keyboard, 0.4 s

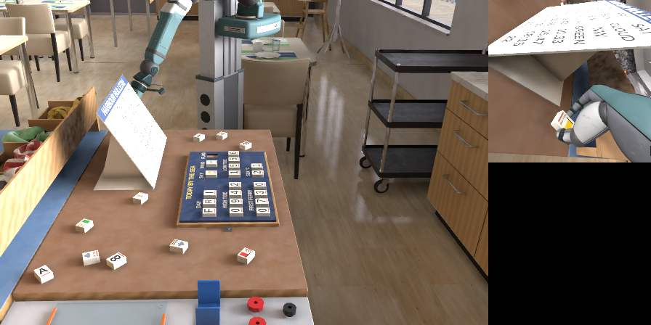R -467 685 1770, -29 95 11, -39 -1 -92, 14, tips 15 27 125, 15 68 125, 7 44 67. Base. Camera 1540, 1 44 90, 100 -2 0

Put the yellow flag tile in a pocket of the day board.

> d104 r22 w9 k1 q5 l1 x14
